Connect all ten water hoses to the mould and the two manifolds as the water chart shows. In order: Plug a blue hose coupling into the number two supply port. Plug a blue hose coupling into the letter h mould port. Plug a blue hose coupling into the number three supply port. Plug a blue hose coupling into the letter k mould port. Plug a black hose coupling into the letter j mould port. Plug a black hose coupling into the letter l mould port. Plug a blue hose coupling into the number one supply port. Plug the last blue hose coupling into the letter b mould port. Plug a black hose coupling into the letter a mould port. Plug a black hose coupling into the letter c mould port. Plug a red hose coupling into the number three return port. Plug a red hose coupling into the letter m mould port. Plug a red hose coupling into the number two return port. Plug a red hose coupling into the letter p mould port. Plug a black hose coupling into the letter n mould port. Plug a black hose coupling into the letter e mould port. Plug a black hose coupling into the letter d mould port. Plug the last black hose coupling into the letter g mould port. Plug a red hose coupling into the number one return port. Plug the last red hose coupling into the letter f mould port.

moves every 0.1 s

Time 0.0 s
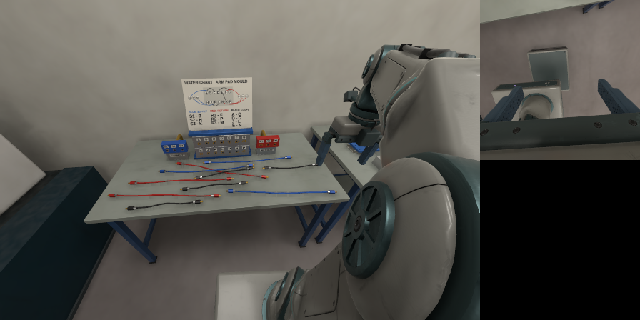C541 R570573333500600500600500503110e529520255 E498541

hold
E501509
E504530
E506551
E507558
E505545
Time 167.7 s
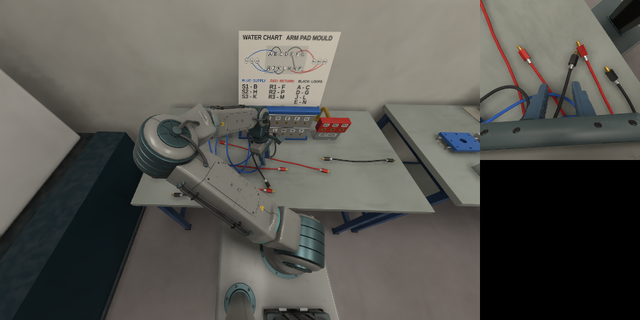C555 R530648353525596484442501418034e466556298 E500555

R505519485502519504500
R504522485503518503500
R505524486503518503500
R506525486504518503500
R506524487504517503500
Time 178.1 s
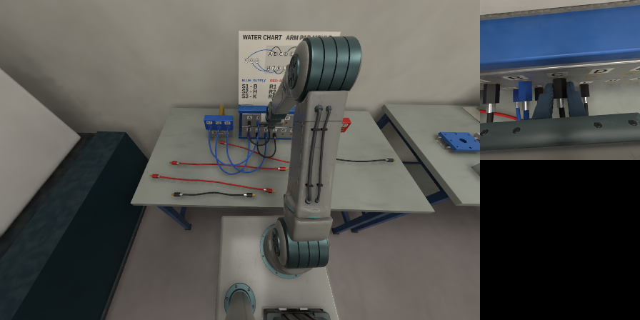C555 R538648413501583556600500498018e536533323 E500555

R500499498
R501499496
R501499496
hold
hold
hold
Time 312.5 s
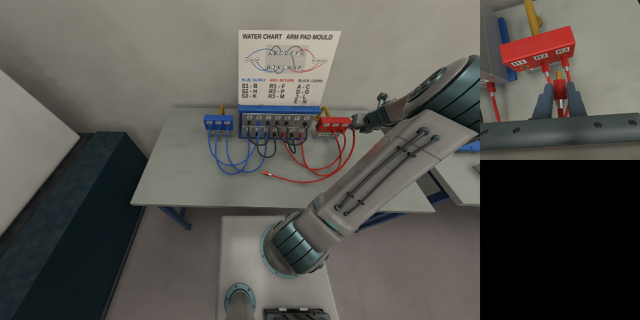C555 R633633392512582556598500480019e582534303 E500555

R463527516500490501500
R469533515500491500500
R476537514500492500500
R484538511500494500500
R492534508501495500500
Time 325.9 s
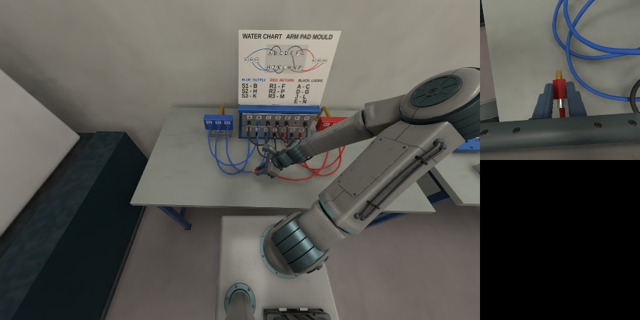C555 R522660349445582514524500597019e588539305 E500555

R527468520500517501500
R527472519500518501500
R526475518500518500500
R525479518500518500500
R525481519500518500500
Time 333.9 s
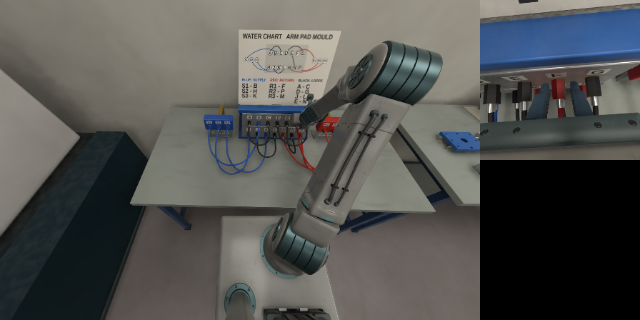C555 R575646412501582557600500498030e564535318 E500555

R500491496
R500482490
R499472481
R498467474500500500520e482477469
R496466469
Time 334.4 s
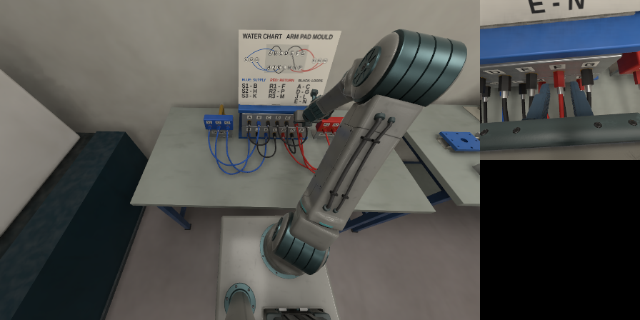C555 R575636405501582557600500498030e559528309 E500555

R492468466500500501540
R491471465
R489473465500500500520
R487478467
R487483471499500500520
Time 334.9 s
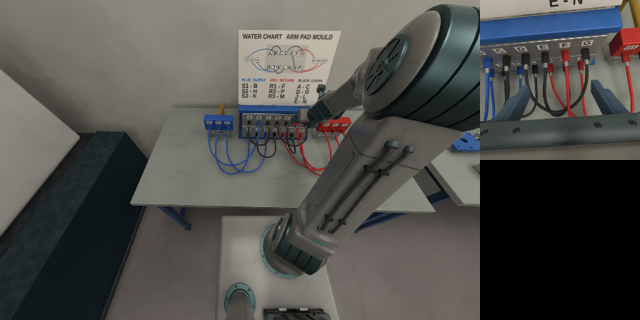C555 R570621387501581558600500498090e548518288 E500555

R489489477
R492493484
R496496492
hold
hold
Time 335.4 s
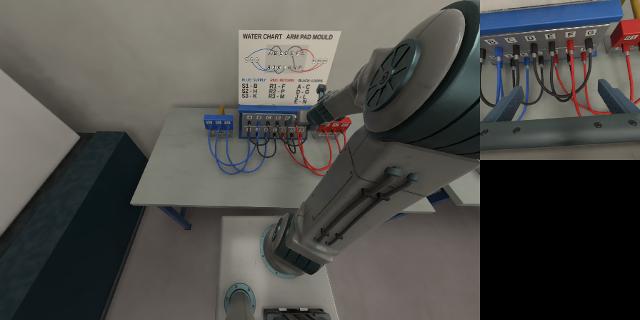C555 R566617380501582557600501497110e543516280 E500555

hold
hold
hold
hold
hold
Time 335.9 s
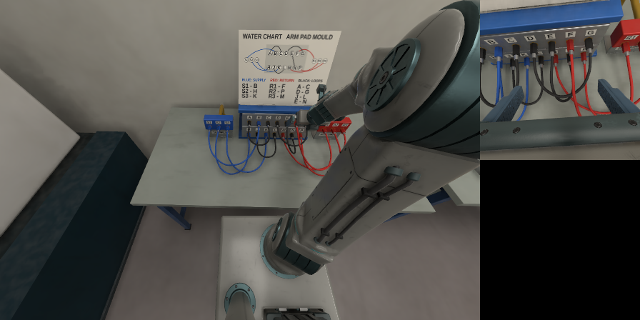C555 R566617380501582557600501498110e543516280 E500555

hold
hold
hold
hold
hold
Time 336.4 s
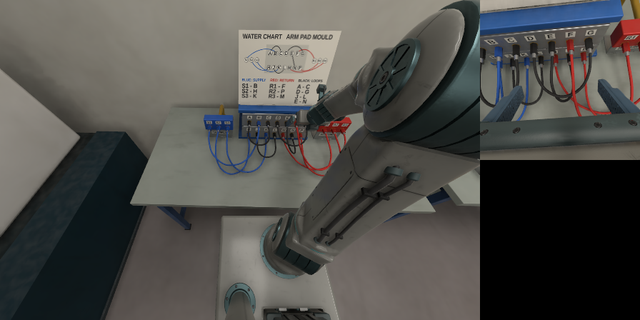C555 R566617380501582557600501498110e543516280 E500555

done
